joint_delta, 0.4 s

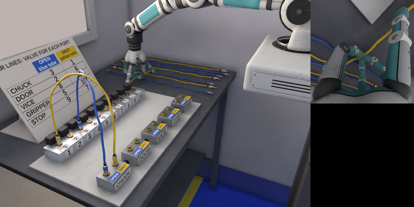R joints 16 81 41 0 58 -5, 756 -192 892, 0 0 -100, 98 -19 0, 3, tips 0 -9 134, 101 -33 139, 6 7 135, -6 8 135, -102 -33 138. Torso joints 840. Base. Camera 54 900 1442, 42 -77 -47, -88 -47 -1

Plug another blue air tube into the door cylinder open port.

R505362657498481586497t500512490i499500501m493491491r507490491l508503505 B500500500
